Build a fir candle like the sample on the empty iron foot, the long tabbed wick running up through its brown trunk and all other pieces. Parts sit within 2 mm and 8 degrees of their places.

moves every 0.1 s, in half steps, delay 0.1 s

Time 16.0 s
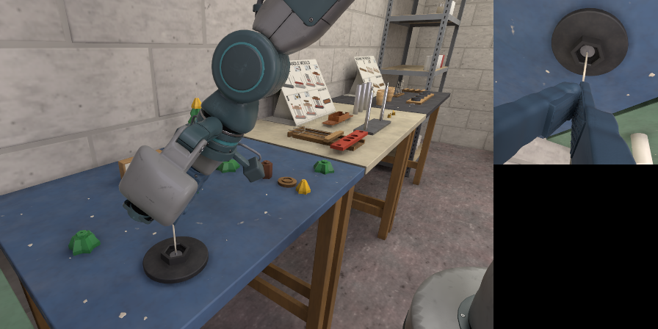C522 R469562345451586514471499404000e568443315

R501506498
R501510498
R501514498500500500514
R500514500500500500510
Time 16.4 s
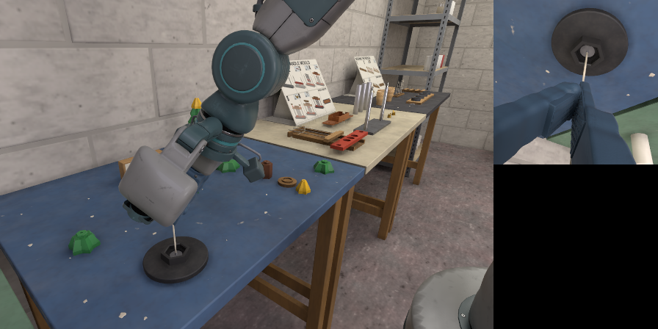C522 R469562345451586514471499404000e568443315

hold
hold
hold
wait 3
R501516498497500500500
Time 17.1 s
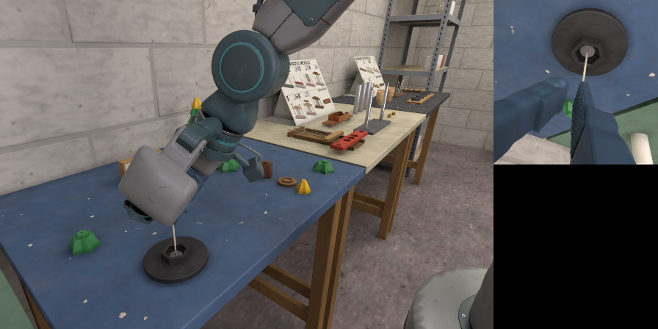C522 R469562345451586514471499404010e568443315

R501516496
R499516494494500501500
R498514493494500501500
hold
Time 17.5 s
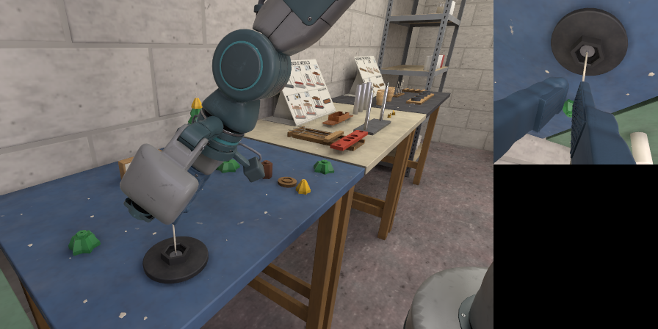C522 R469562345451586511471496404010e568443315

R497514490497500500500
hold
hold
R500516490498500496500
R504518491497500490500
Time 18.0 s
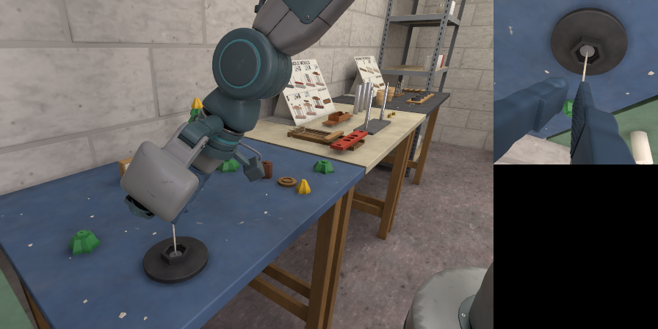C522 R469562345452587512471497404010e568443315

R509520491498500486500
R515520493498500486500
R516520495498500489500
hold
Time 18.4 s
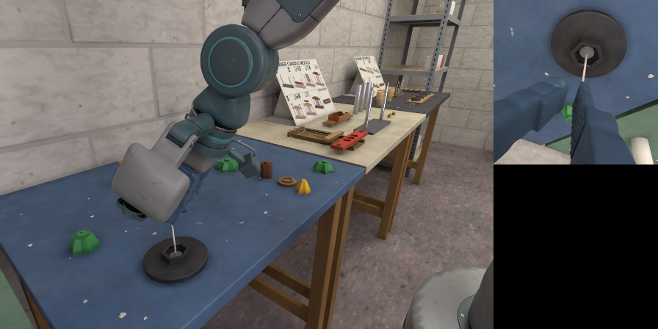C522 R469562345456589513471499404010e567444315

hold
R512520497
hold
R515520496496500485500
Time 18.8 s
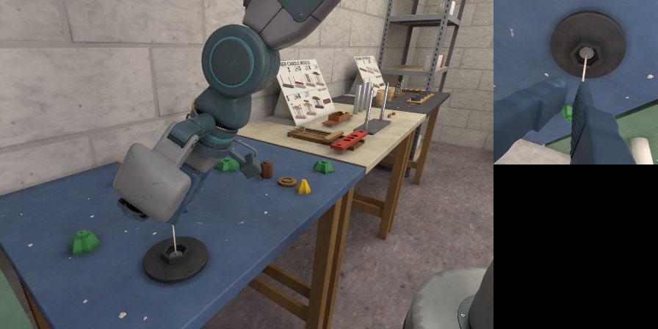C522 R469562345456589512471499404010e567444315

R518520496494500481500
R522522494494500478500
R523522492495500476500
R526522492493498475500
